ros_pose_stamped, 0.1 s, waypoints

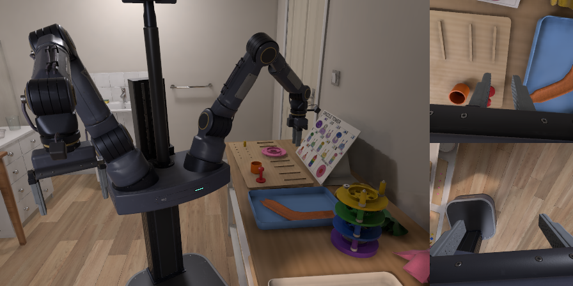R 410 -344 1098, 0 0 -100, 0 -100 0, 110. L 161 564 974, 1 0 -100, 91 -41 1, 30. Base. Camera 1019 -336 1410, -82 46 -34, 50 87 -3
right_pose: {position: {x: 0.4104, y: -0.3441, z: 1.0982}, orientation: {x: -1.000, y: 0.000, z: 0.001, w: 0.001}}
right_gripper: {position: 0.1100}
left_pose: {position: {x: 0.1612, y: 0.5643, z: 0.9741}, orientation: {x: 0.840, y: 0.543, z: 0.003, w: 0.002}}
left_gripper: {position: 0.0304}
base: {forward: 0.0000, left: 0.0000, turn_left: 0.000}

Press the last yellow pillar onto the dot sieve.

right_pose: {position: {x: 0.4103, y: -0.3441, z: 1.0983}, orientation: {x: -1.000, y: 0.000, z: 0.000, w: 0.000}}
left_pose: {position: {x: 0.0570, y: 0.5808, z: 0.9544}, orientation: {x: 0.837, y: 0.547, z: 0.000, w: -0.001}}
left_gripper: {position: 0.0344}
base: {forward: -0.0001, left: 0.0000, turn_left: 0.000}
